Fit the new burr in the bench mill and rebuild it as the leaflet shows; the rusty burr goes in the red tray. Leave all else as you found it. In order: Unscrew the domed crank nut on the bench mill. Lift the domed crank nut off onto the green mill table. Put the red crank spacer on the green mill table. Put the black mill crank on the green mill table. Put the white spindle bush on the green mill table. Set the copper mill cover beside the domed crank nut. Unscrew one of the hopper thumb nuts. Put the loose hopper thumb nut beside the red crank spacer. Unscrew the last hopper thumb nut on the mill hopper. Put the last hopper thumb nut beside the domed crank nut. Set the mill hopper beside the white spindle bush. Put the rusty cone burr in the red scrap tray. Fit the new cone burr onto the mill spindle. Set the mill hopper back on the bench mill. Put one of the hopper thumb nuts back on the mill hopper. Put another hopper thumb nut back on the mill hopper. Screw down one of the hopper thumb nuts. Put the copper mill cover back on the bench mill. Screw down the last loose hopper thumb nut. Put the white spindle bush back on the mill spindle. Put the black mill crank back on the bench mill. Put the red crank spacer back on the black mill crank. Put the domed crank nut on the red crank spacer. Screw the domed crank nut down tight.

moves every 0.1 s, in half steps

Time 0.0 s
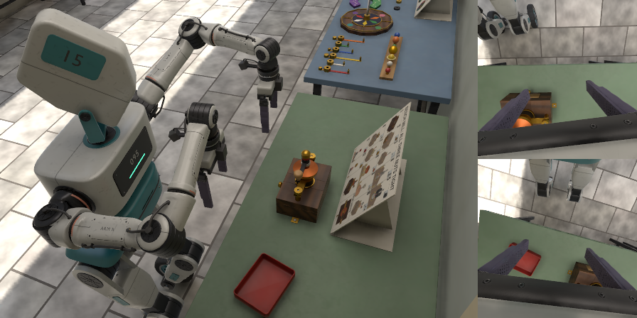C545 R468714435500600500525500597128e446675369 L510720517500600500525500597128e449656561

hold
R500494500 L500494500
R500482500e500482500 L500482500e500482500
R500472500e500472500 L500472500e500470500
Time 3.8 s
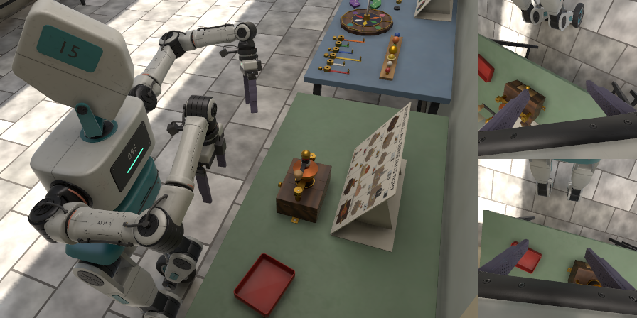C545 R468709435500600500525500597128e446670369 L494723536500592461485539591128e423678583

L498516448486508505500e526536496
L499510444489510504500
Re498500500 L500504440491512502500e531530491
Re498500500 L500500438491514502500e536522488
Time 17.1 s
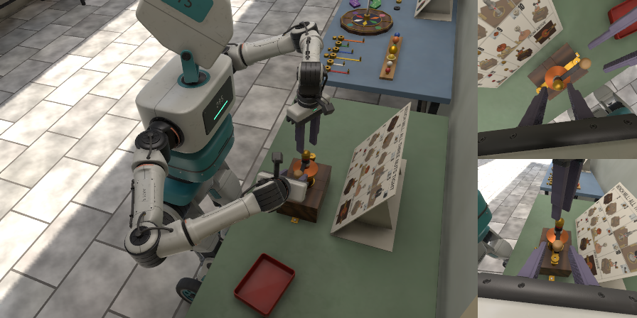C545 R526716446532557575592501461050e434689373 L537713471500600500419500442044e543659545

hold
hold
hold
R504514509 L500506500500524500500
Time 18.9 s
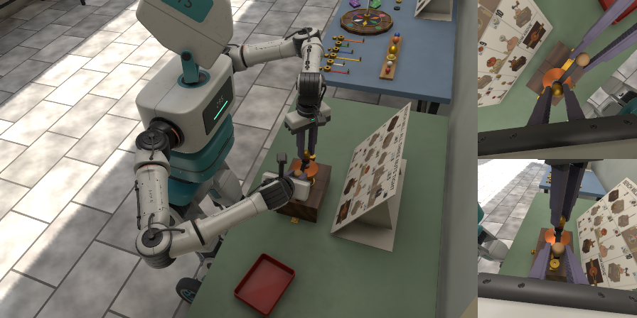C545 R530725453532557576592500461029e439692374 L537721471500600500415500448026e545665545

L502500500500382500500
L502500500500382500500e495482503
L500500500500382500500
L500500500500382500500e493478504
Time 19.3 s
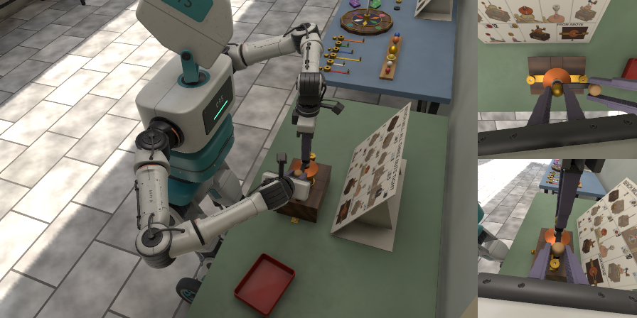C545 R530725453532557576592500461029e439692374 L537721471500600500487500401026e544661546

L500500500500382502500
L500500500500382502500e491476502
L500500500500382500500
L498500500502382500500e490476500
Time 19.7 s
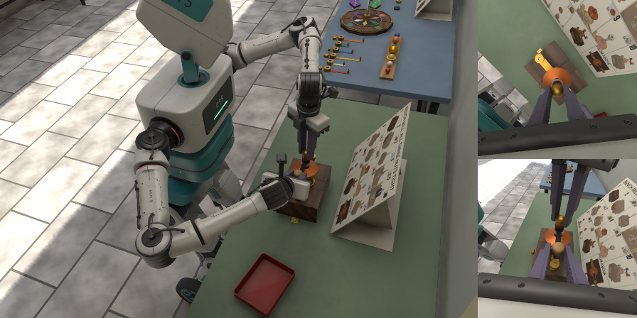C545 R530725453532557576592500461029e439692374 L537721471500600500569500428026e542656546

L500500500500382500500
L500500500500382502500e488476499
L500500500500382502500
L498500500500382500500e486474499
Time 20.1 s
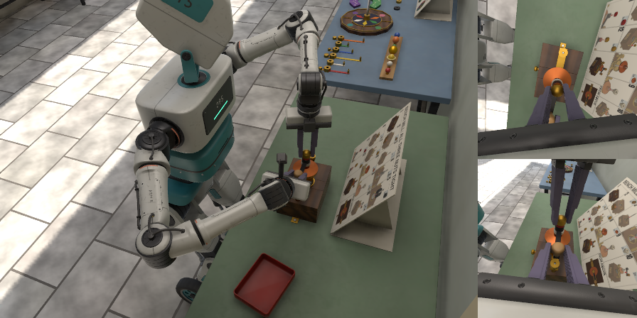C545 R530725453532557576592500461029e439692374 L537721471500600500600500509026e539651546

L498500500502382500500
L498500500500382502500e482472496
L500500500500382502500
L500500500500382502500e480472497
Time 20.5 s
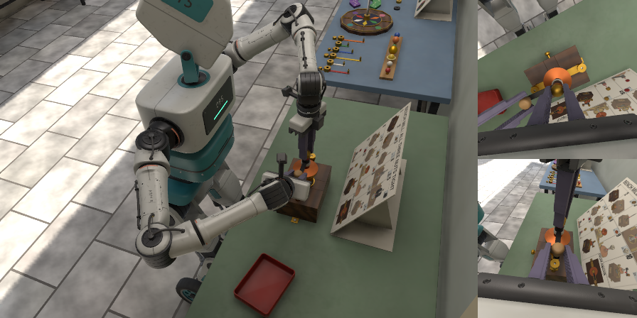C545 R530725453532557576592500461029e439692374 L537721471500600500555500584026e536644545

L500500500500382502500
L498500500500382500500e477470495
L498500500500382500500
L500500500500384500500e473468494
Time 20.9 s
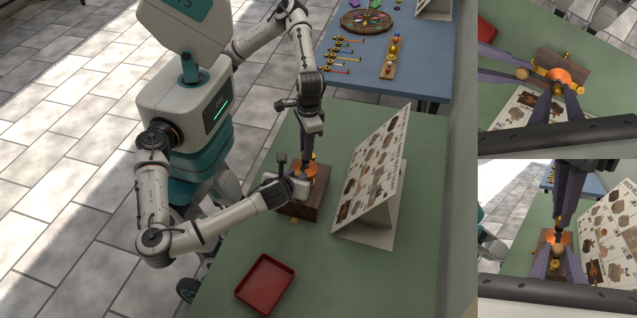C545 R530725453532557576592500461029e439692374 L537721471500600500469500595026e531638544

L500500500500384500500
L500500500500390500515e486486497
L500500500500432500509
L500500500500476500500
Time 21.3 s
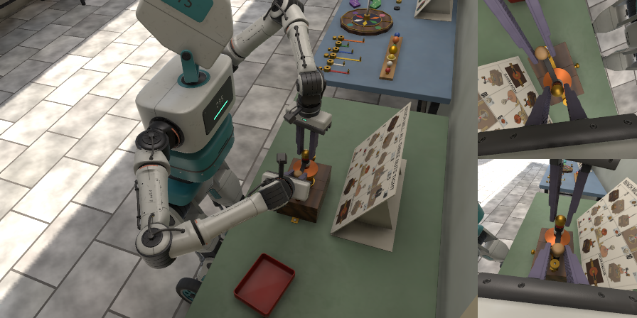C545 R530725453532557576592500461029e439692374 L537721471500600500419500558040e527634543

hold
hold
hold
L500500500500508500500
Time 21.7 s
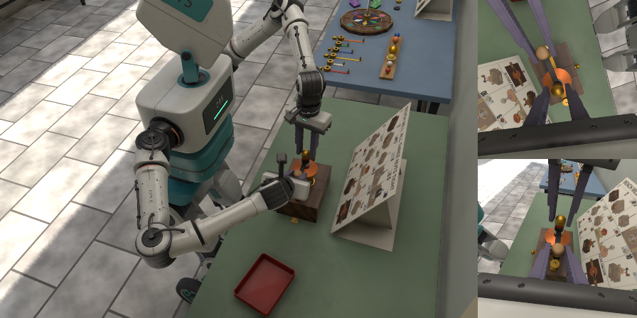C545 R530725453532557576592500461029e439692374 L537721471500600500419500558035e527634543

L500500500500550500500
L500500500500594500500
R500500500 L501500502500614500500e528530511
L502500500500618500500
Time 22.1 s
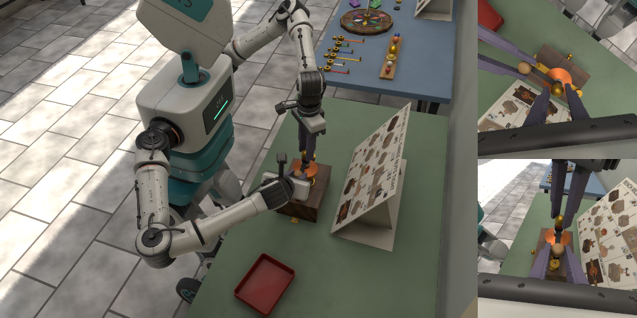C545 R530725453532557576592500461029e439692373 L537721471500600500475500597035e532639545

L500500500500618500500e523530505
L500500500500618500500
L500500500500618500500e518526504
L500500500500618500500
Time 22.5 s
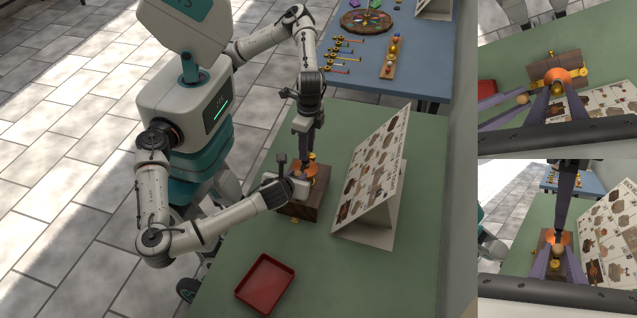C545 R530725453532557576592500461029e439692374 L537721471500600500560500580035e536645546

L500500500500618500500e516526502
L500500500500616500500
L500500500500616500500e513524499
L500502500500618500500
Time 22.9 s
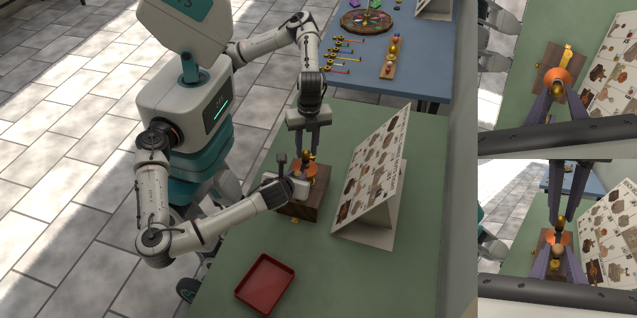C545 R530725453532557576592500461029e439692374 L537721471499600500600501503035e540651546

L500502500500618498500
L500500500500618498500e509520498
L500500500500618500500
L500500500500618500500e508520500
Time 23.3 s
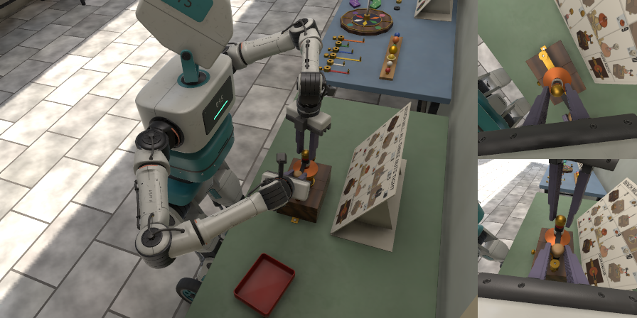C545 R529725453532557576592500461029e439692374 L537721471500600500565500424035e542657546

L500500500500618500500
L500500500500618500500e506518499
L500500500500616500500
L500500500498616500500e505516497
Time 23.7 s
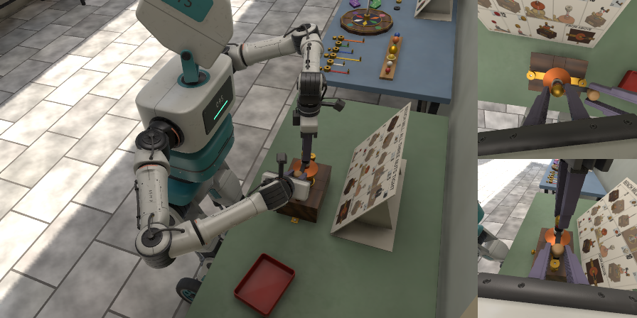C545 R530725453532557576592500461029e439692374 L537721471500600500481500402035e544661545

L500502500500618500500
L500500500500618500500
L500500500500618500500e504516499
L500500500500610500480
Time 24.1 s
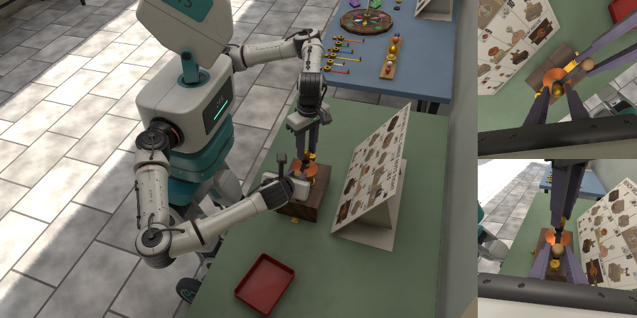C545 R530725453532557576592500461029e439692373 L537721471500600500412500453035e545665545

L500500500500568500500
L500502500500524500500
L500500500
hold
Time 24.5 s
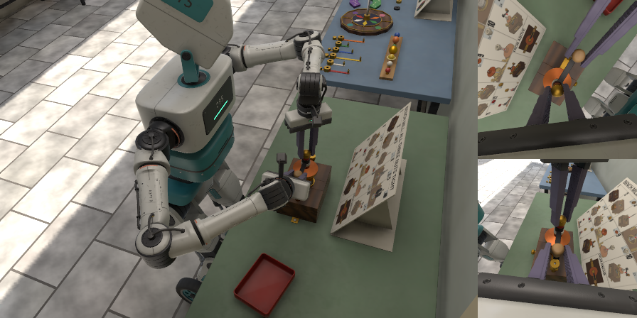C545 R530725453532557576592500461029e439692373 L537721471500600500404500472026e545667544

hold
L500498500500492500500
L500498500500450500500e497488503
L500498500500406500500
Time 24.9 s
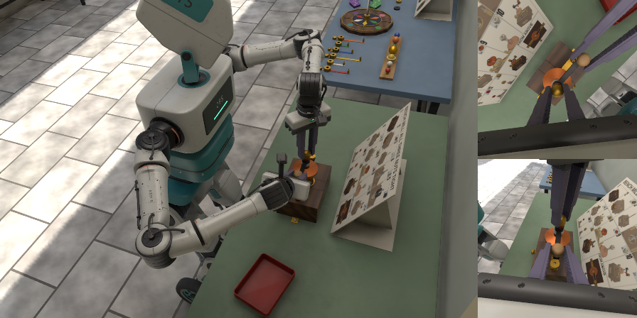C545 R530725453532557576592500461029e439692373 L537721471500600500415500448026e545666544

L500498500500386500500e496482507
L500498500500382500500
L500498500500382500500e495480505
L498498500500382500500
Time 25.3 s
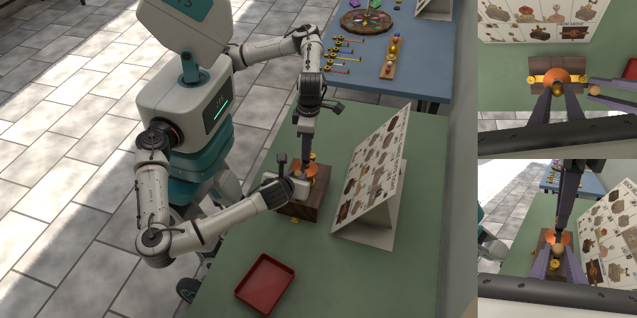C545 R530725453532557576592500461029e439692373 L537721471500600500487500401026e544662545

L498498500500382500500e493478504
L500498500500382500500
L500498500500382500500
L500498500500382500500e491478502
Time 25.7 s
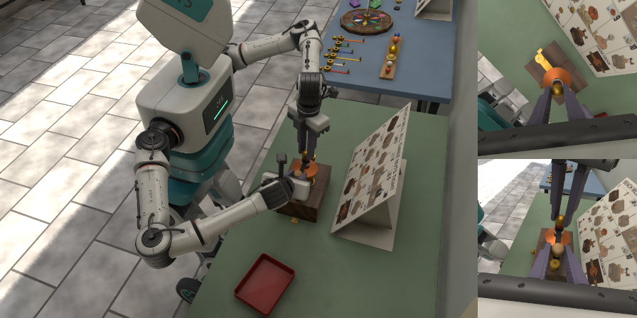C545 R530725453532557576592500461029e439692373 L537721471500600500569500428026e543658546

L500498500500382500500
L500498500500382500500e489474502
L500498500500382500500
L500498500500382500500e487474501
